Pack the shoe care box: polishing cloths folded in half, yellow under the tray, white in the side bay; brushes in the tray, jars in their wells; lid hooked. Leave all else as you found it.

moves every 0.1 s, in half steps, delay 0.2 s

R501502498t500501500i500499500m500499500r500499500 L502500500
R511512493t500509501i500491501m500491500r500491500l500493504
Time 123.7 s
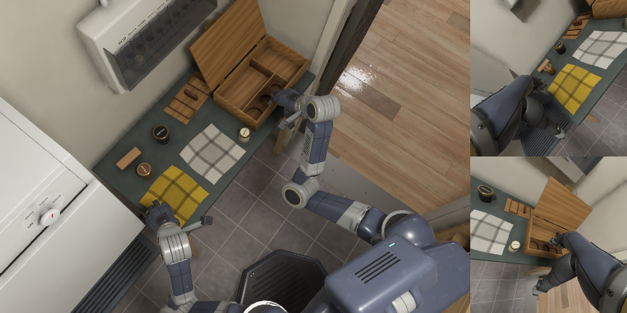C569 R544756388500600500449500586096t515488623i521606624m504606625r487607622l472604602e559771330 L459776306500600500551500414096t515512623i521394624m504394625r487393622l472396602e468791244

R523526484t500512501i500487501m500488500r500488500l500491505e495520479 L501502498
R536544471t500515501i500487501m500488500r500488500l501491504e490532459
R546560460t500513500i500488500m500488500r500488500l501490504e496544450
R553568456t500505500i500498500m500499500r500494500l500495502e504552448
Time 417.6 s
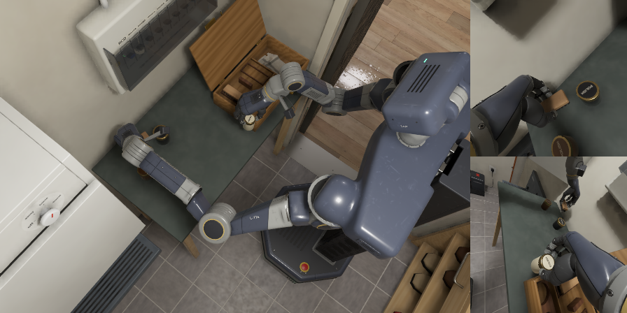C569 R522779397497600499402497480032t515522624i522568626m504570625r488563621l472565609e600785417 L426787378500600509556508417029t515474624i521430625m504430625r487430621l473433610e496752300

R556500554500508500500 L570484537502532500500e502504501
R552500555500508500500 L573488538502532500500
R552498555500508500500 L573490540502532500500
R553500557500508500500 L574494542502532500500
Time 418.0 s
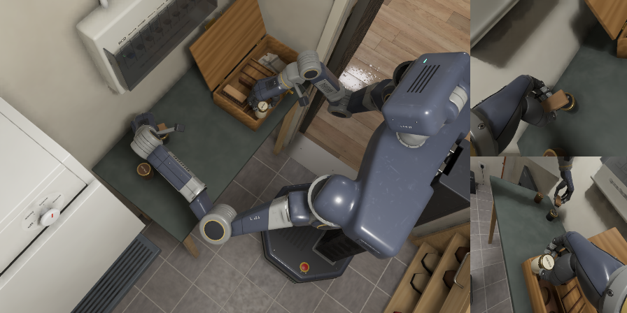C569 R535777410495600499401495488032t515522624i522568626m504570625r488563621l472565609e610788417 L443782387502599510531509405029t515474624i521430625m504430625r487430621l473433610e497753301

R551502558500508500500 L575498546500534500500
R549502558500510500500 L577500547500532500500
R548502556500510500500 L580502549500532500500e500498527
R548504554502510500500 L580502551498532500500e497494532
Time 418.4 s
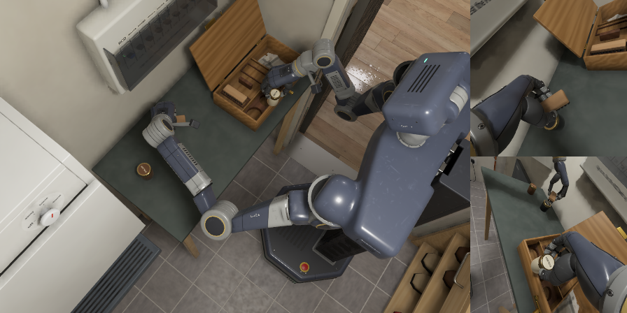C569 R544777421495600499400495493032t515522624i522568626m504570625r488563621l472565609e615790416 L457781395504599510510510401029t515474624i521430625m504430625r487430621l473433610e497754304

R543506551502508500500 L578500551498530500500e499496539
R537506544500506498500 L579500553498528500500e502496543
R528506532500506498500 L579500555500528500500t502480495m501507498r500502500e503492549
R517504519e511500503 L580500557500530498500e505490554
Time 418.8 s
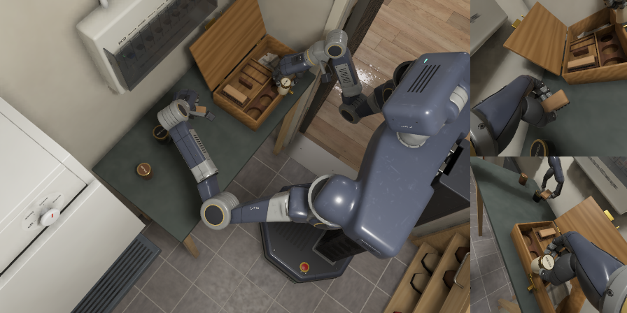C569 R554777433494600500400494500032t515522624i522568626m504570625r488563621l472565609e620791415 L474781406506600508486508401029t515474624i521430625m504430625r487430621l473433610e497754311

R508502506 L576500558498530499500
R502500501 L574500560498528500500
L573500563500528500500
L571502565500524500500
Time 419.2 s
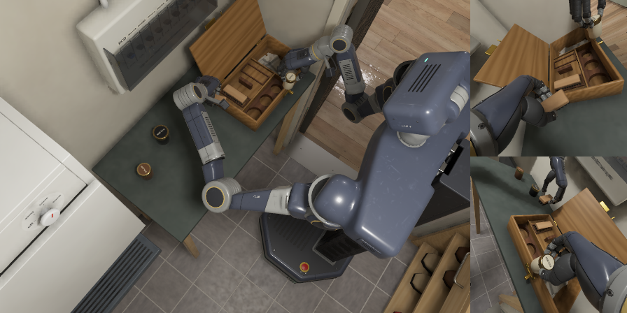C569 R558778438495600500400495503032t515522624i522568626m504570625r488563621l472565609e622791415 L491781419508600505465507407029t515474625i521430625m505430625r487430622l473433610e498752323

L571506565499520502500e521478569
L569510566499516502500
L567514566499514502500
L565518565499516502500
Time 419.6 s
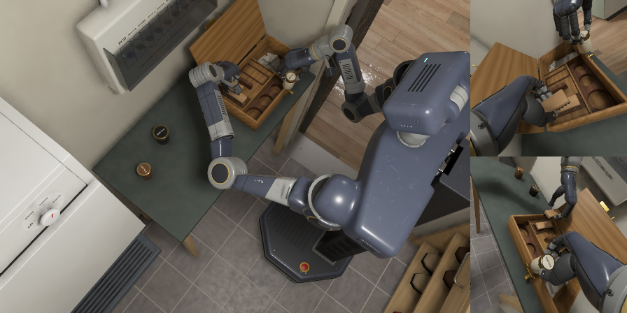C569 R558778438495600500400495503032t515522624i522568626m504570625r488563621l472565609e622791416 L508782435507600502447505416029t515474625i521430625m505430625r487430622l473433610e504747342

L563522565499516502500
L559526564500514502500
L551532560500510502500
L537534544
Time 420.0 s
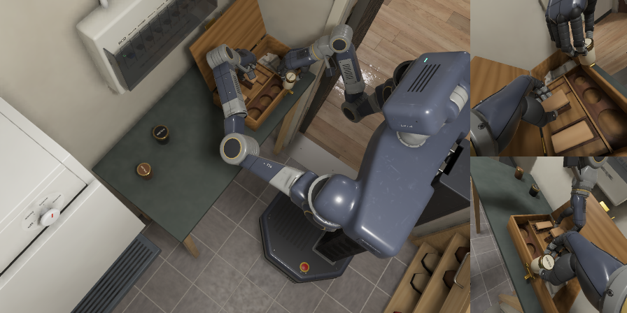C569 R558778438495600500400495503032t515522624i522568626m504570625r488563621l472565609e622791416 L522786449506600499437503422029t515474625i521430625m505430625r487430622l473433610e516743359

L520532522500502500500
L506526507
L502516500
L501508498502500501500t500480494i500511498m500506498r500503499
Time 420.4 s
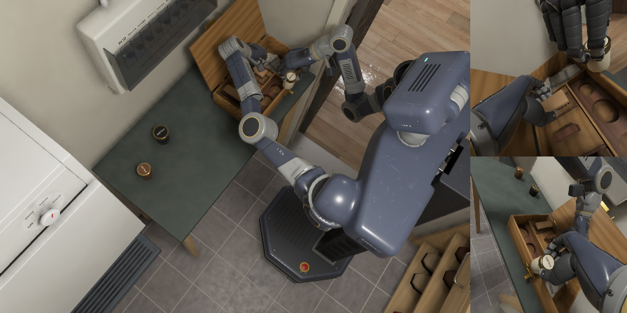C569 R559778438495600500400495503032t515522624i522568626m504570625r488563621l472565609e622791416 L529792457506600498434503425029t515474625i521430625m505430625r487430622l473433610e525740367

hold
hold
hold
hold
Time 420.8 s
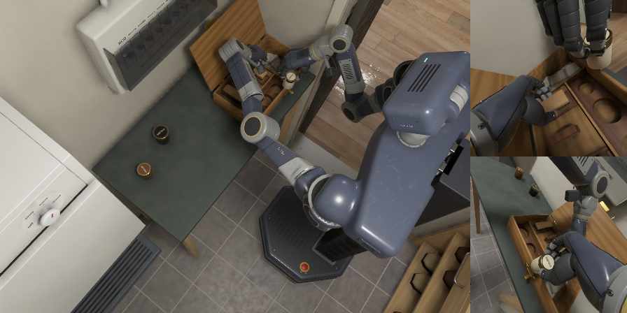C569 R558778438495600500400495503032t515522624i522568626m504570625r488563621l472565609e622791416 L529795458506600499434503425029t515474625i521430625m504430625r487431621l473433610e526741367

hold
hold
R499502496
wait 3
L501502498500496500500
L502506500500494500500
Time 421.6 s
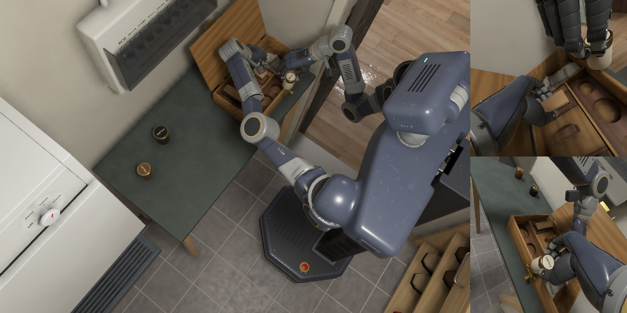C569 R558778438495600500400495503032t515522624i522568626m504570625r488563621l472565609e622791415 L529795458506600499434503425029t515474625i521430625m504430625r487431621l473433610e526741367

L502512500
L501512498
R502500500 L501512498
L501510498
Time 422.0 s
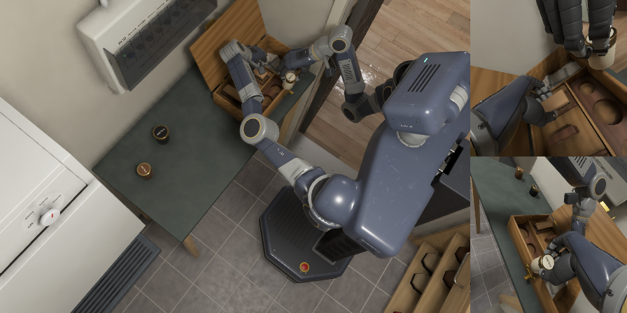C569 R558778438495600500400495503032t515522624i522568626m504570625r488563621l472565609e622791415 L529796458506600499436503423029t515474625i521430625m504430625r487431621l473433610e525742366

L501508498
L501506498
hold
hold
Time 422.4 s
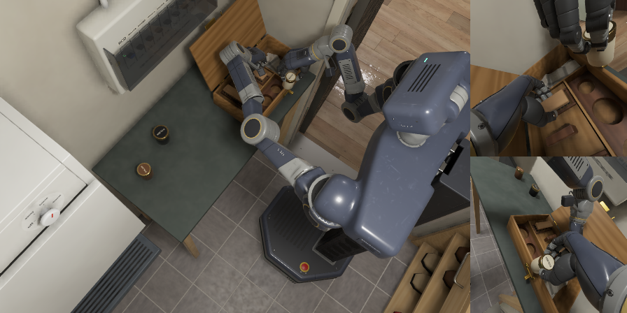C569 R558778438495600500400495503032t515522624i522568626m504570625r488563621l472565609e622791415 L529798458506600499436503423029t515474625i521430625m504430625r487431621l473433610e526743366

hold
Lt500490498i500506499m500503499r500501500
Rt503518496i498489497m501494498 Lt500501500i500501500m500501500r500501500
Lt500501500i500499500m500498500r500498500l500498500
Lt500502500i500497500m500497500r500497500l500497500
Lt500503500i500496500m500496500r500495500l500495500
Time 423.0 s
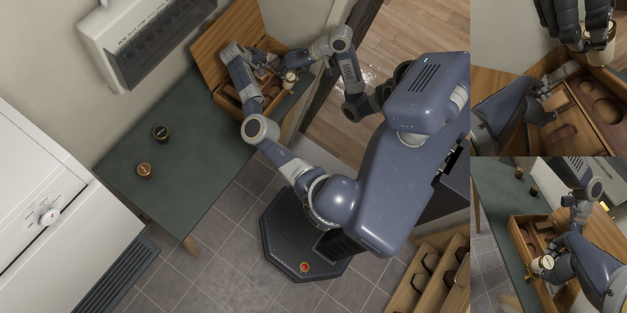C569 R558778438495600500400495503032t515522624i521568626m504570625r488563621l472565609e622791415 L529798458506600499436503423031t515475625i521430626m504430625r487430622l473433610e526743366

Lt500508500i500493500m500493500r500493500l500489500
Li500496500m500496500
hold
Lt500501500r501499500
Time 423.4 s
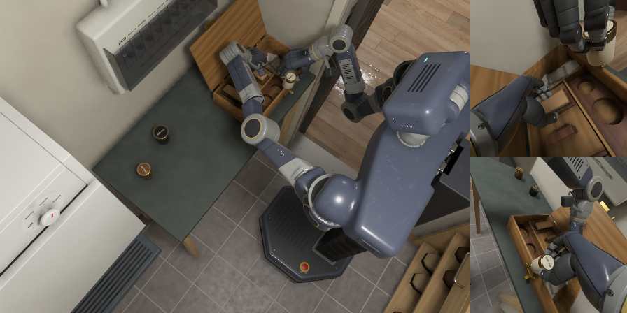C569 R558778438495600500400495503032t516521624i520568626m504569625r488563621l472565609e622791415 L529798458506600499436503423040t515480625i522425626m504425625r487425622l473426610e526743366

Lr501500500
hold
Rt500518496m501495499
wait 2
L501480496t500508500i499492500m500492500r500492500l500492500
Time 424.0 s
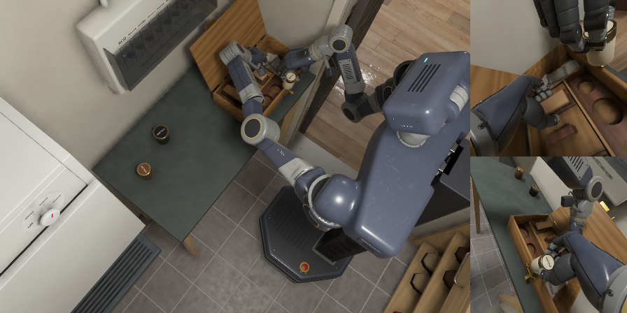C569 R558778438495600500400495503032t516521624i520568626m504569625r488563621l472565609e622791415 L529798458506600499436503423046t515484625i522423626m504423625r488422622l473420610e526743366

L501460496500498500500
L498452490502496501500i500494500e466492479
L494454485502494501500
L491462478504492501500
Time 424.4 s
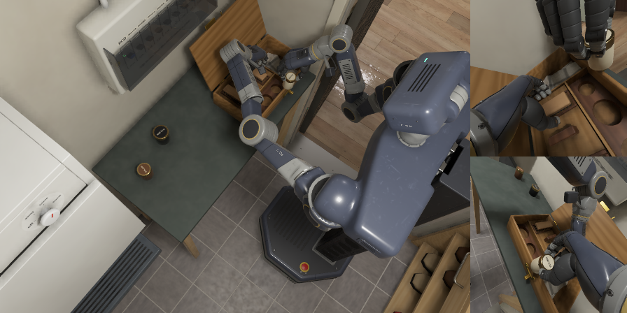C569 R558778438495600500400495503032t515521624i520568626m505570626r488563621l472565609e622791415 L529794458506600499436503423058t515489625i521417626m504417625r488416622l473413610e524742365

L488470476504494501500
L491482481502496500500
L495490489502498500500
L501496494
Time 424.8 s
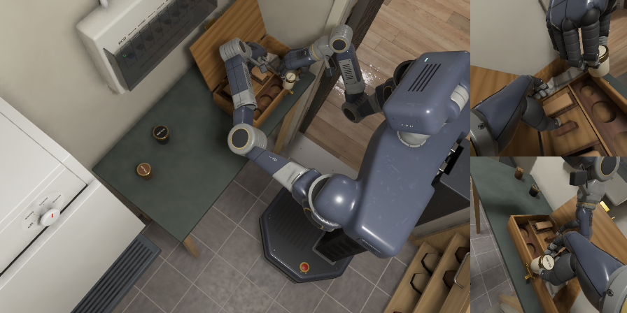C569 R558778438495600500400495503032t515521624i520568626m505570626r488563621l472565609e622791415 L527785454505600502440505420062t515492625i521415626m504415625r488414622l473412610e516743358

hold
hold
hold
L487496480500496500500t500502500i500498500m500498500r500498500l500498499
L472492461500492500500
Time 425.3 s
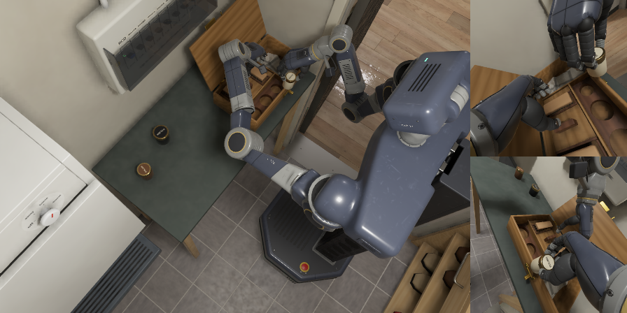C569 R558778438495600500400495503032t515521624i520568626m505570626r488563621l472565609e622791415 L527784453505600503441505420062t515492625i521415626m504415625r488414622l473412610e514744356

L454490439500488500500
L447488424502486500500e453520423
L442490419502484500500e455520414
L443490419500484498500e464520418
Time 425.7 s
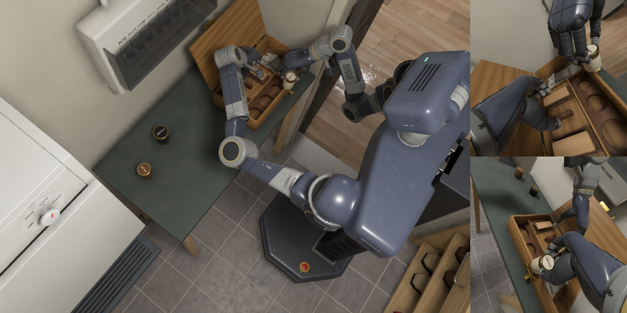C569 R558778438495600500400495503032t515521624i520568626m505570626r488563621l472565609e622791415 L519782443504600504447506416065t515493625i521413626m504413625r488412622l473410609e506748343

R501500498 L443494419500484498500e475520422
L440496420500484500500e481518422
R498500500500498500500 L438500420500482500500e486516425
R495502505500494500500 L434504423498480500500e491514428
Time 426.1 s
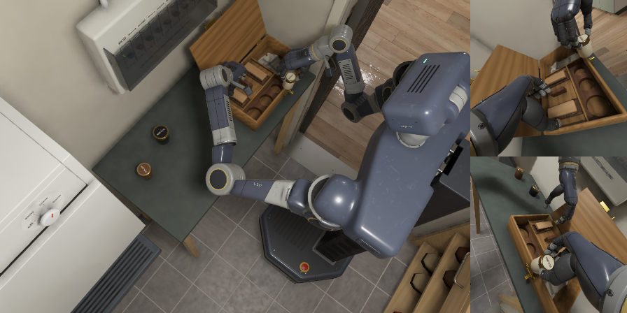C569 R558778438495600500400495503032t515521624i520568626m505570626r488563621l472565609e622791415 L506780426505600506458507410065t515493625i521413626m504413625r488412622l473410609e499752325

R492502510500492500500 L433504426498478500500e495512435
R491502513500490498500 L431504428498480500500e498510439
R488500511501488498500 L429504429499480502500e501508444
R488500511501488498500 L428506431499480502500e502506448
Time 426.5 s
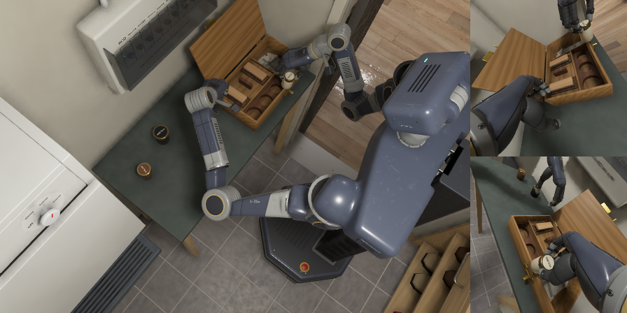C569 R557778439495600500400495499032t515521624i520568626m505570626r488563621l472565609e621790417 L493780412503600506470507405065t515493625i521413626m504413625r488412622l473410609e498755314

R488502509500488498500 L428506433498480500500e503504452
R488504509500488498500 L428508433498480500500e504502458
R488506509501488498500 L426508433499478502500e505500460
R489508507502488500500 L426508433499478502500e504498464
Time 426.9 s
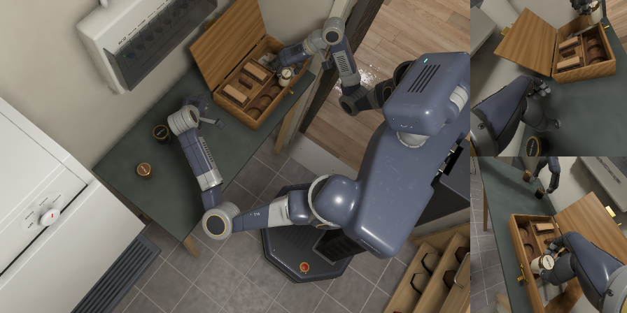C569 R554778442498600499401498489032t515521624i520568626m505570626r488563621l472565609e619788422 L475781395502600505487506401065t515493625i521413626m504413625r488412622l473410609e499757300

R489516507500488500500 L427508435498478500500e503496470
R489524507500490498500t500518496i500490498m500494498 L425508436498476500500e500492475
R491530504500490498500 L423510438496476501500e499490480
R494532501502492500500 L421512439496476501500e496490484
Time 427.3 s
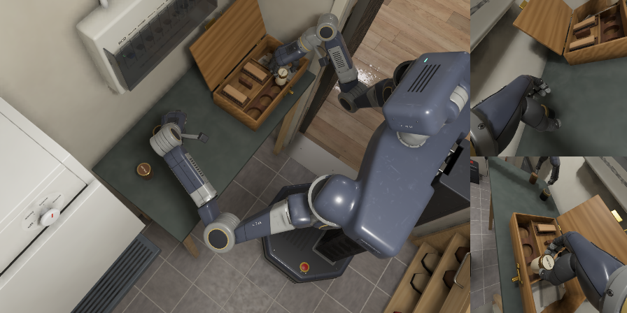C569 R551781444499600500402499480032t515521624i520568626m505570626r488563621l472565609e618787424 L458783381500600505504505400065t515493625i521413626m504413625r488412622l473410609e499756292

R498534500 L423514438498476500500e497490486
R500534500500498500500 L425518438498476500500e498490490
R502532500 L435526444496476501500e499492494
R502530500 L446536453496478501500
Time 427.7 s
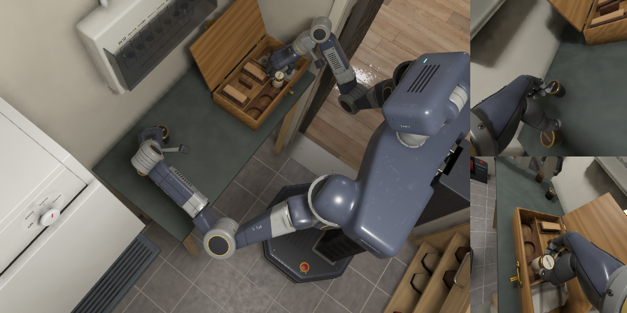C569 R549788445500600500403500476032t514522624i521569626m505570626r488563621l472565609e619789421 L441786367500600503522503402065t515493625i521413626m504413625r488412622l473410609e499754290

R502522500 L463534468498484500500
R502516500 L479526480498490500500
R502510500 L491516490
Rt502517496 L497508495500498500500
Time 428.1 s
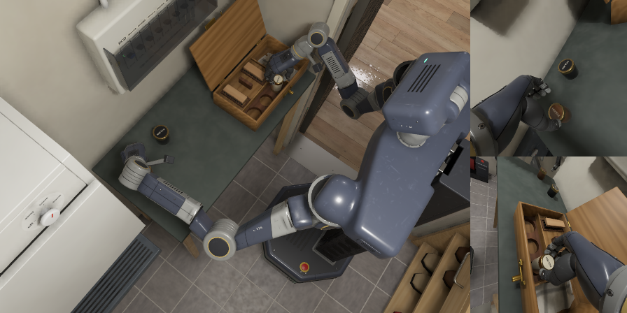C569 R549793445500600500403500475032t514522624i521569626m505570626r488563621l472565609e621790418 L431792359500600501535501406065t515493625i521413626m504413625r488412622l473410609e499754289

L501504498500498500500
hold
hold
hold
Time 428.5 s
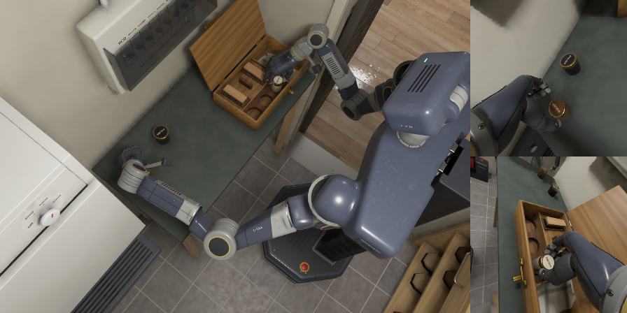C569 R549794445500600500403500475032t515522624i521569626m505570626r488563621l472565609e621790417 L429794358500600500537500407065t515493625i521413626m504413625r488412622l473410609e499754290

hold
R502502500
hold
L502500501
hold
L502500500
hold
Lt500498499i500502499m500501500r500502500l500502501
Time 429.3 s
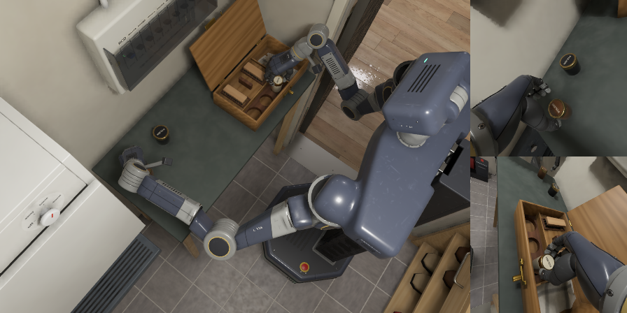C569 R549794445500600500403500475032t515522624i521569626m505570626r488563621l472565609e621790417 L429794358500600500537500407065t515493625i521413626m504413625r488412622l473410609e499754290

R502504500 L501508498t500496500i500502500m500502500
R502506501 L501514498t500499500i500501500m500501500
R504508501 L502518500
R502508500 L502518500
R502508500 L503518497
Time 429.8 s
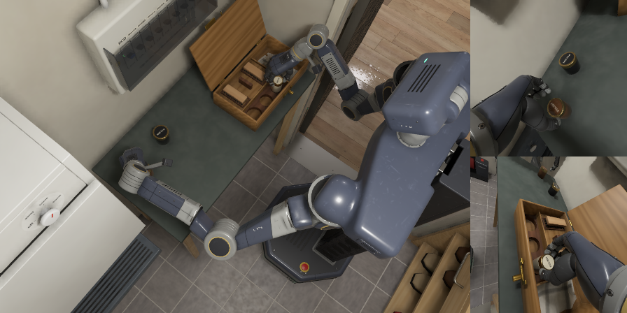C569 R550795445500600500403500475032t515522624i521569626m505570626r488563621l472565609e621790417 L429796358500600500537500407062t515491625i521415625m504414625r488414622l473412609e500755290

R502508500 L501516498
R502506500 L502510500
L502504500
hold
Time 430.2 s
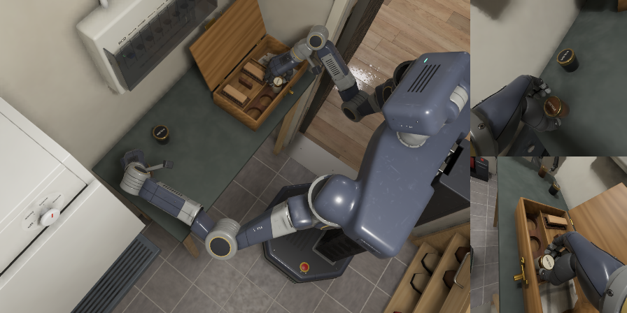C569 R550797445500600500403500475032t515522624i521569626m505570626r488563621l472565609e622791416 L429799357500600500537500407062t515492625i521415625m504414625r488414622l473412610e500756290

hold
R502504500 L502504500
R502508500 L502508500
R502512500 L502508500
R502512500 L502508500
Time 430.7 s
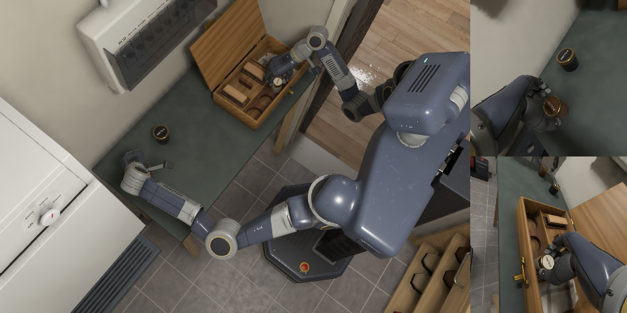C569 R550797445500600500403500475032t515522624i521569626m505570626r488563621l472565609e622791416 L429800357500600500537500407062t515492625i521415625m504414625r488414622l473412610e500757290

R502510500 L502508500
R502508500 L502508500
R502506500
Rt503517496m500493497
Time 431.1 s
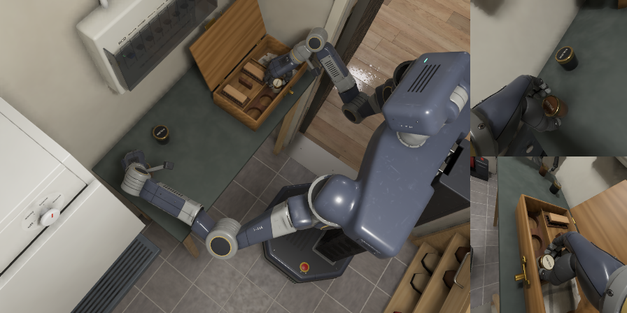C569 R550799445500600500403500475032t515522624i521569626m505570626r488563621l472565609e622791415 L429802357500600500537500407062t515492625i521415625m504414625r488414622l473412610e501757291

hold
hold
hold
R502502500
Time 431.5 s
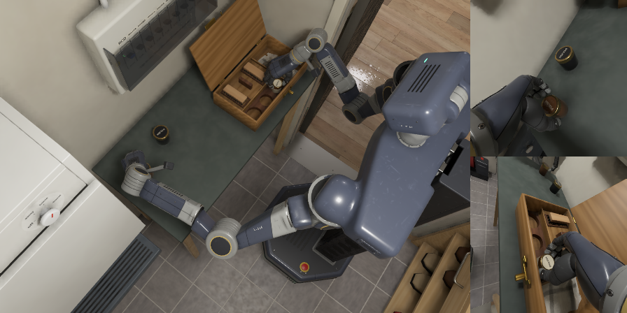C569 R550800445500600500403500475032t517522624i521569626m504569625r488563621l472565609e622792414 L429802357500600500537500407062t515492625i521415625m504414625r488414622l473412610e501758291

Rt500518496m500494498
hold
R502502500
hold
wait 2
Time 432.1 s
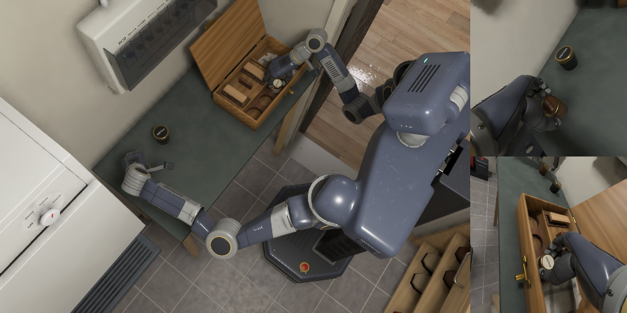C569 R550800445500600500403500475032t516522624i521569626m504569625r488563621l472565609e623792414 L429802357500600500537500407062t515492625i521415625m504414625r488414622l473412610e501758291

hold
R502502500
hold
Rt500517496i500489497
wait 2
Rt500509498i499495499m500497499 Lt500496500i500505500m500505500r500505500l500503500
Rt501500500i499500500m500499500
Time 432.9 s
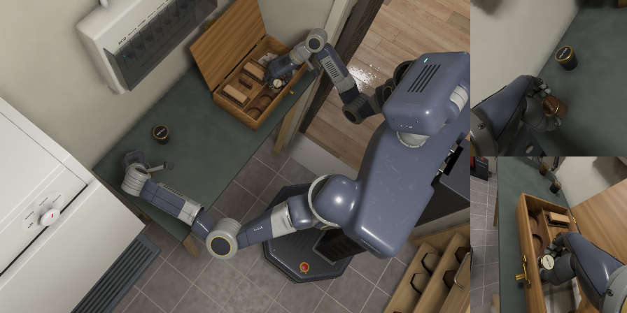C569 R550800445500600500403500475032t515522624i522568626m504569625r488563621l472565609e623792414 L429802357500600500537500407062t515492625i521415625m504414625r488414622l473412610e501758291

Rt501499500i500502500m500501500r500502500l500502500 Lt500496500i500505500m500505500r500505500l499503499
R502502500t500498500i500503500m500503500r500503500l500503500 Lt500496500i500505500m500505500r500505500l499503500
Rt500497500i500504500m500504500r500505500l500505500 Lt500496500i500505500m500505500r500505500l500504500
Rt500494500i500508500m500507500r500511500l500510500 Lt500496500i500505500m500505500r500505500l500505500
